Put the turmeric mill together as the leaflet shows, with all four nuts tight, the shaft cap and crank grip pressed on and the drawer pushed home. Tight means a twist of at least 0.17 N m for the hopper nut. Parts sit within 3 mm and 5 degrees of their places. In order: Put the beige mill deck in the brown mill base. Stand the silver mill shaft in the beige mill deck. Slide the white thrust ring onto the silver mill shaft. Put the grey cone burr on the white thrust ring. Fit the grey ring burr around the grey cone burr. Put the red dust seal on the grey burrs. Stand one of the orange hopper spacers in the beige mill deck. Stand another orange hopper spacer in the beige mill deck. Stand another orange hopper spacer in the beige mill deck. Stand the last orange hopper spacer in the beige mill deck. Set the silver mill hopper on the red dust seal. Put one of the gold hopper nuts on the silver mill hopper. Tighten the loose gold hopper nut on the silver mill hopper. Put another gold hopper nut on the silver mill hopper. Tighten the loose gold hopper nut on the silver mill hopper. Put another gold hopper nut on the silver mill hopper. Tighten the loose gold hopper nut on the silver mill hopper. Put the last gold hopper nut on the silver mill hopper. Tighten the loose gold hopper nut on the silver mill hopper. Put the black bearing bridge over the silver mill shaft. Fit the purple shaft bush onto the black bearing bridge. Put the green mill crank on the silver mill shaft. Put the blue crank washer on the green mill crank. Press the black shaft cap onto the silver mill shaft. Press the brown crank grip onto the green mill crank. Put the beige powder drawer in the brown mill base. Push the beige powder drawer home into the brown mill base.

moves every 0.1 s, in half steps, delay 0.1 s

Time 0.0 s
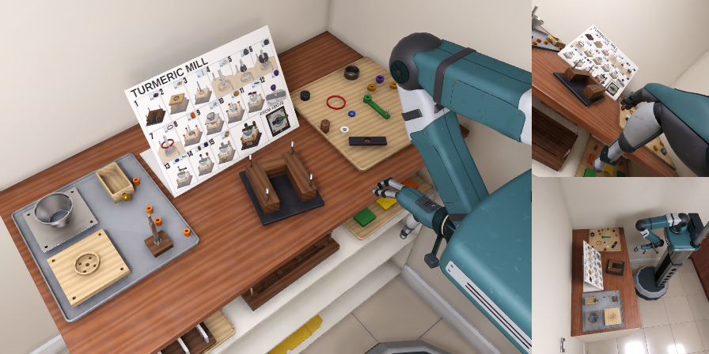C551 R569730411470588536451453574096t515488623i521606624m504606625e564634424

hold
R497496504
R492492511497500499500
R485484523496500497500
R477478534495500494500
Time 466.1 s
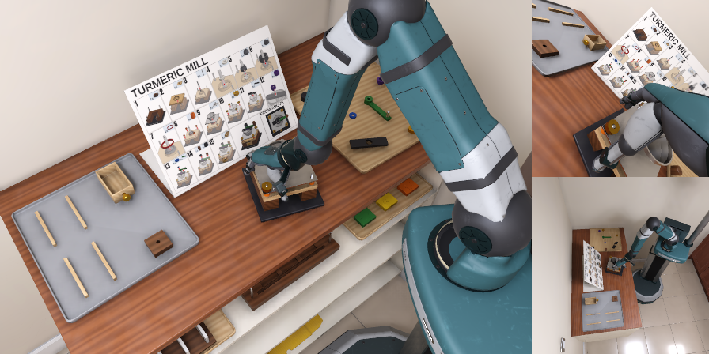C551 R498728431499600499429500570096t515490623i524603625m506604625e538591397

Rt500516501i500487500m500488500
Rt500511500i500490500m500488500
Rt500511500i500488500m500488500
Rt500513500i500488500m500488500
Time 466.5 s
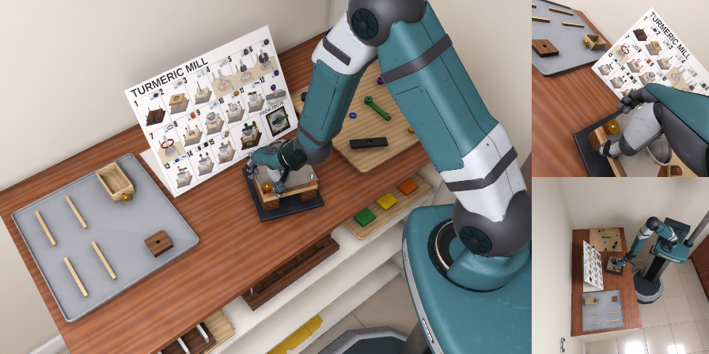C551 R498728431499600499429500570062t515509625i524586626m506587625e538591397

Rt500511500i500489500m500488500
Rt500499500i500497500m500495500
Rt500503499i500498499m500497499
Ri500495500m500495500
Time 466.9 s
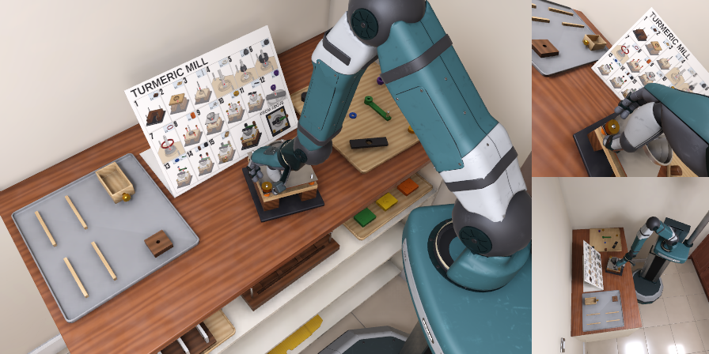C551 R498728431499600499429500570047t515516625i524578625m506578625e538591397

Rt500504500i500495500
Rt500503500
Rt500505500m500499500
Rt500501500i500499500m500499500
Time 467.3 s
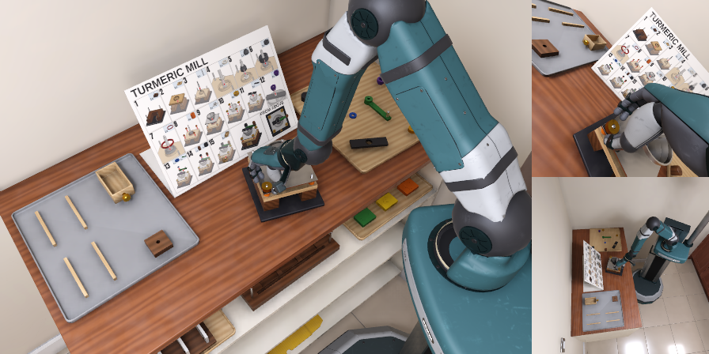C551 R498728431499600499429500570037t515521624i524573625m506573625e538591397

Rt500504499i500497499m500497499
Rt500499500i500499500m501500500
hold
Rm500501500
Ri500501500
R499500498501498497500t500502500i500499500m500498500
R499500498503494496500t500507499i500497499m500497499
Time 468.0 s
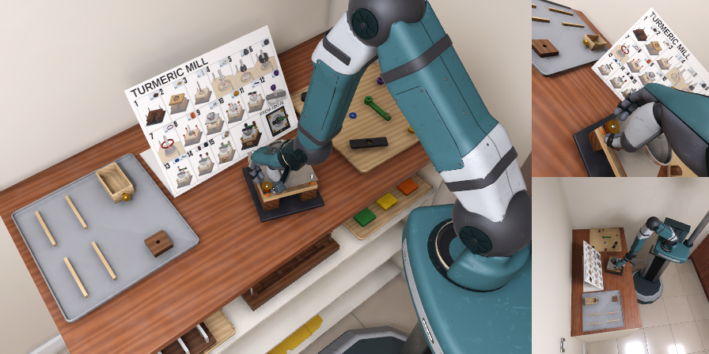C551 R498729431499600499429500570036t515522624i524572625m506572625e538591397

R499502498504490496500t500503500i500499500m500499500
R499504498506488495500t500499500
R499506498510484493500
R499506498511480490500
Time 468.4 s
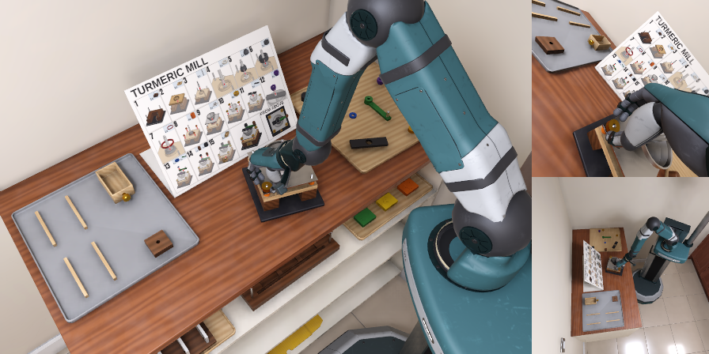C551 R498729430503600503424500565031t515524624i524571625m506571625e538592397

R501506497511480490500
R501506497512480492500
R501504497511484495500
R499502498507490496500
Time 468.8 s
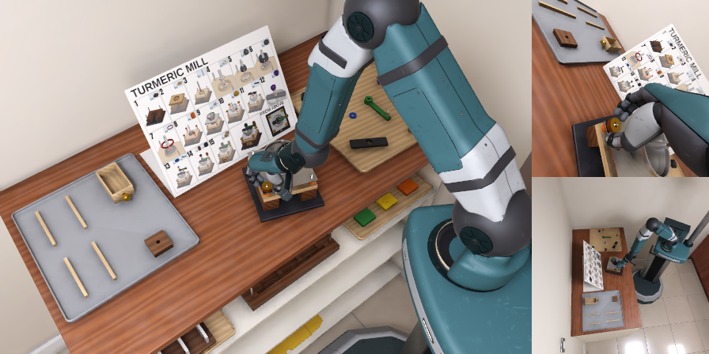C551 R498730430508599512415500552033t515523624i524571625m506571625e537592397

R499502498504494498500
hold
hold
hold
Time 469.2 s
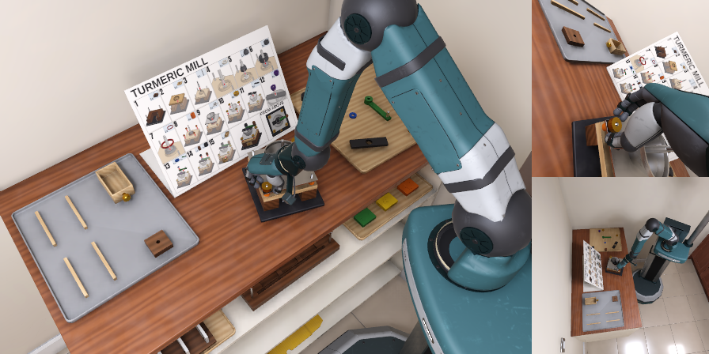C551 R498731430508599515413500549033t515523624i524571625m506571625e536593397

Rt500504500i500496500m500496500
hold
Ri500495500m500496500
Rt500503500i500495500m500496500
Rt500503500i500495500m500496500
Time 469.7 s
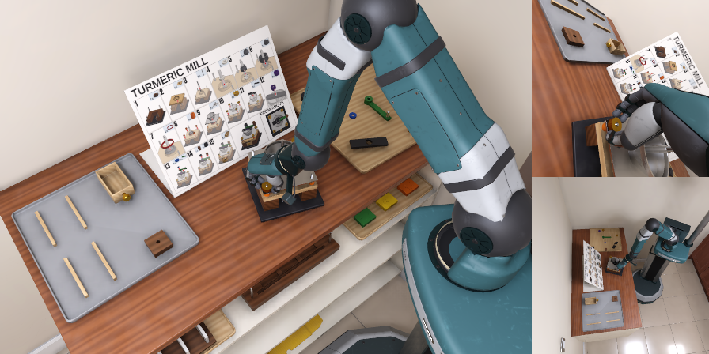C551 R498731430508599515413500549024t515527624i524566625m506566625e536593397

Rt500503500i500495500m500496500
Rt500503500i500495500m500495500
Rt500504500i500501500m500500501
Rt500504499i500498499m500498499
Rt501510497i499495498m500496497
Rt501512497i499492498m500494497
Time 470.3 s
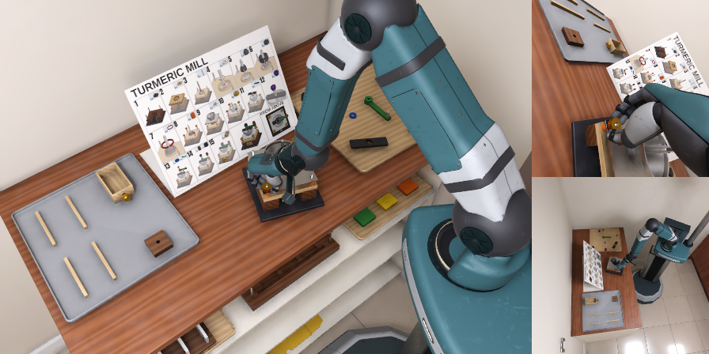C551 R498731430508599515413500549018t516530624i524563625m506563625e536593397

Rt501508498i499494498m500495498
Rt500509498i499494499
hold
Rm500495498
Rt501514496i498492497m499493497
Rt502515495i498491497m499492497
Rt502516495i498490497m499491497
Rt502517495
hold
Rt502518495i499490497
Rt502518494
R501500502498504501500
R501500502495508503500
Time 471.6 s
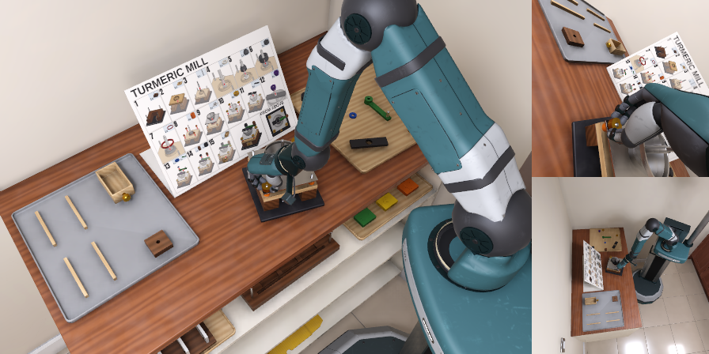C551 R498731430508599514413500550016t515531624i524561626m506562625e536593397

R501500502493512504500
R502498504491514504500
R502498504491514504500
R501500502492514506500t503519494i497489496m500491496
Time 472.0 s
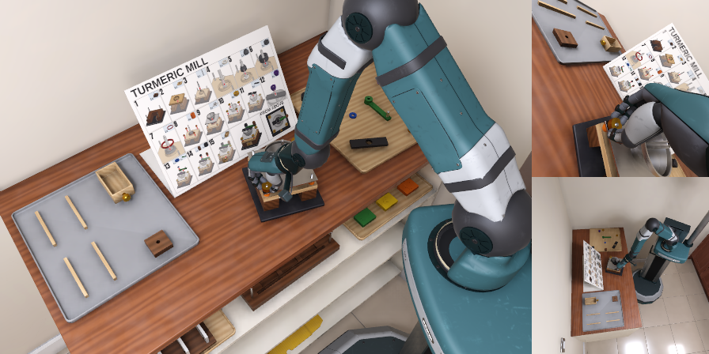C551 R498731430506600508418501558016t514531624i525561626m506562625e537592397

R503500501492516506500t504521493i497488496m500489496
R504500503492516506500t505523491m500488495
R504500503494512505500
hold
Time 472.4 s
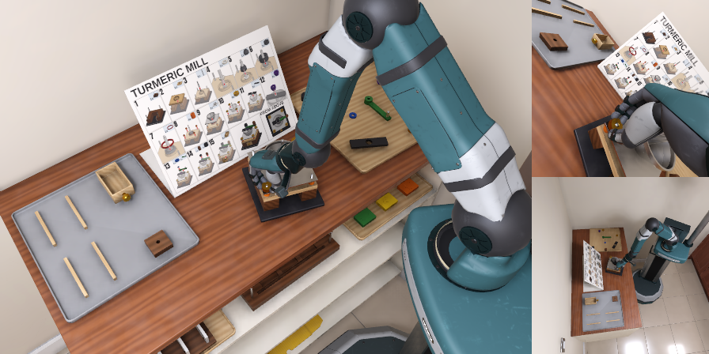C551 R498731430502600502425500566015t513531624i524561625m506562625e537593398

hold
hold
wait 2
R504500503496506502500t507525491i497486495m499487494
R504498503494512505500
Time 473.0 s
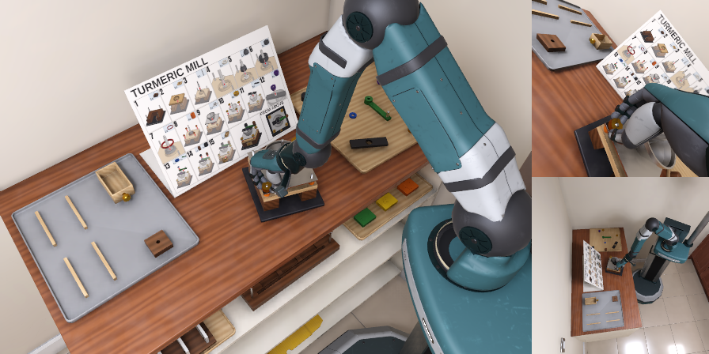C551 R498731430501600501426500567015t513531624i524561626m506562625e537593398

R504500503494514505500t508525490
R504500504494514505500
R504498504495514507500
R504500503495514507500
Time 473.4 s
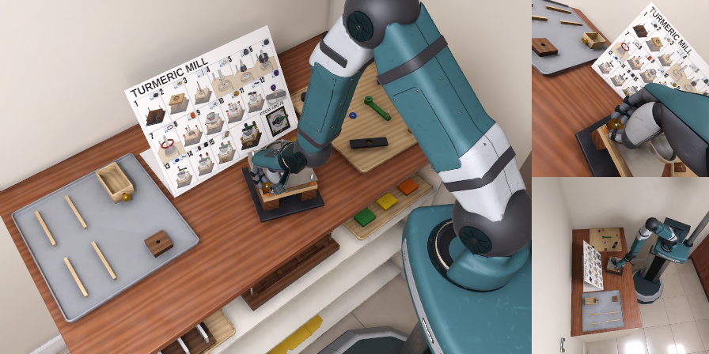C551 R498731430497600497432500574015t513531624i524561626m505562625e537593398

R504500503
R504498503498504501500t509526490
hold
hold
hold
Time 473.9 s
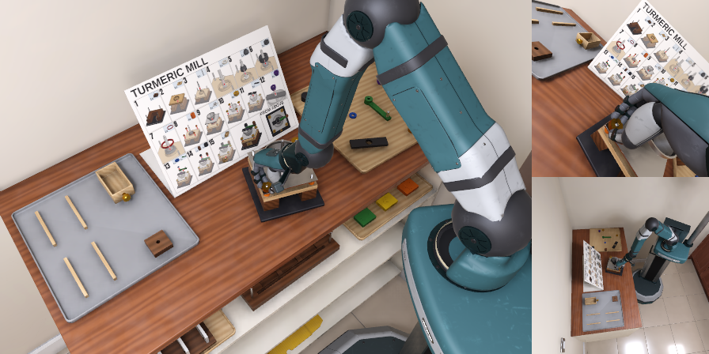C551 R498731430495600495435500576015t513531624i524561626m505562625e538593398

hold
Rt510526490i497485494
hold
hold
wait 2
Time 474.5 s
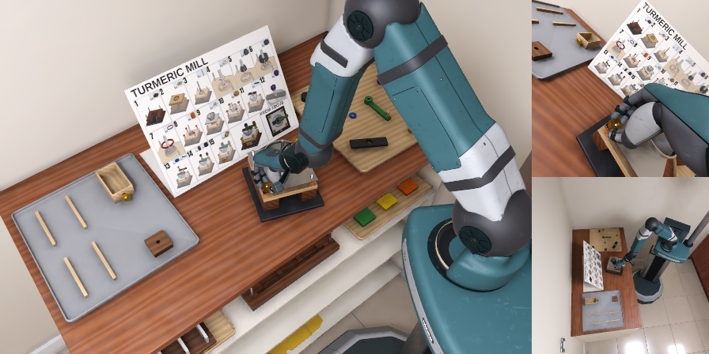C551 R498731430495600495435500576016t513530624i525561626m505562625e538593398

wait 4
Rt507516495i498491497m500492497
Rt501503500i500498500m500499500
Rt500498500i500502500m500502500
Rt500496500i500504500m500504500
Rt501493500i500510500m500508500
Rt502490500i500512499m500510500
Rt502494500i499509499m501507500
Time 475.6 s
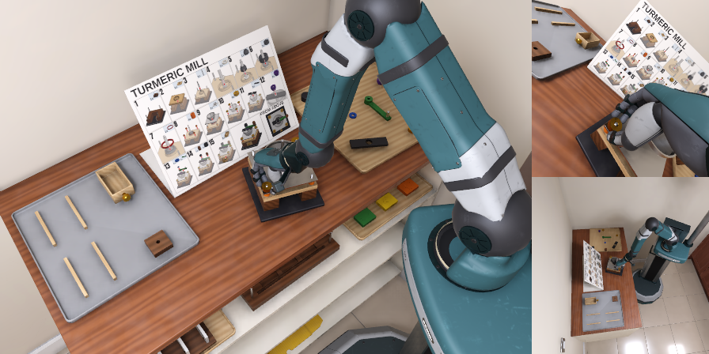C551 R498730431495600495435500576031t514524624i525570626m505570625e538593398

Ri499503499m501503500
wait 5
R500498500
hold
hold
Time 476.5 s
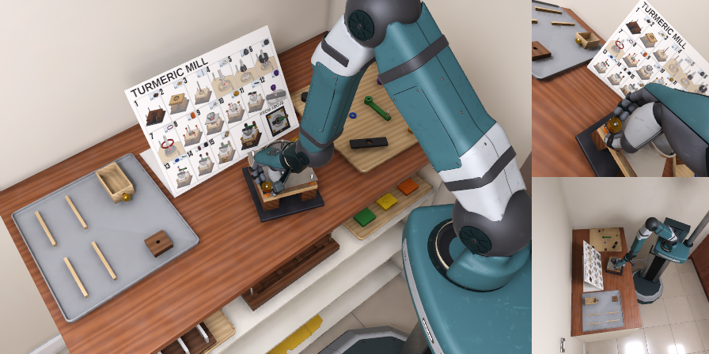C551 R498730431495600495435500576037t515521624i524573625m506573625e538593398

hold
R499492498502498499500
R499482498503494496500
R498466496504490496500
R502454495506488495500t500497500i500502500m500503500
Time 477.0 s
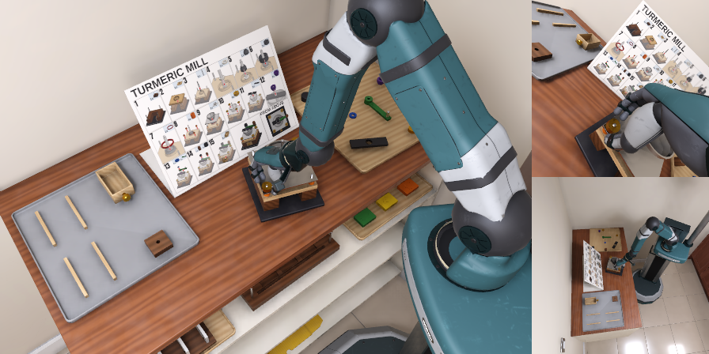C551 R498728430496600496433500574037t515521624i524573625m506573625e540589396

R521448494506492495500
R543448497504498496500t500494500i500506500m500506500
R569454504503508496500t500494500i500507500m500506500
R588466516501518497500t500494500m500506500
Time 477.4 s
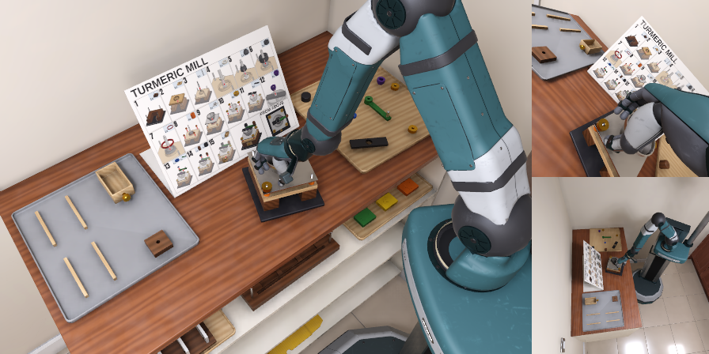C551 R504717430499600501430499572045t515517624i524577625m506577625e549580390

R591484540499524498500t500493500i500507500m500507500
R585500563501524497500
R579506575500524496500t500492500i500508500m500508500
R579506579501524497500t500496500i500504500m500504500
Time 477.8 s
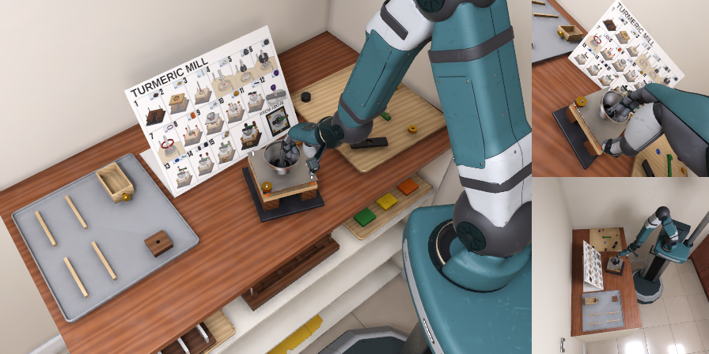C551 R522714439501600501443500582060t515510624i524585625m506585625e558578393

R581506578503524496500t500491500i500508500m500508500
R583506577503522496500t500496500i500504500m500504500
R580508581503520496500t500492500i500507500m500508500
R575514583502518495500t500496500i500504500m500504500
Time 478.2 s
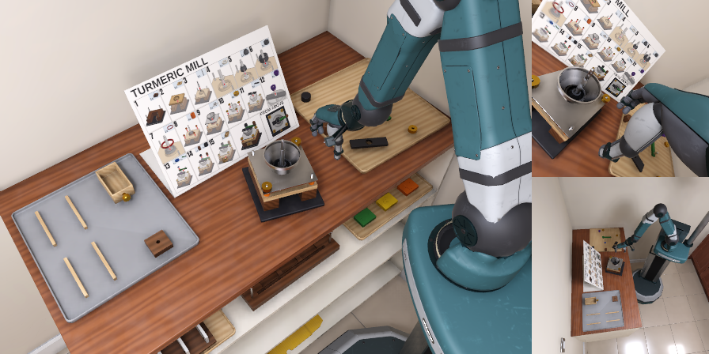C551 R538715454503600502458500591075t515502624i524592625m507592625e565581401

R568518587502516495500t500494500i500505500m500505500
R564520589504512494500t501496500i500504500m500504500
R561520592504510494500t501496500
R559520591504510494500t500497500i500503500m500504500
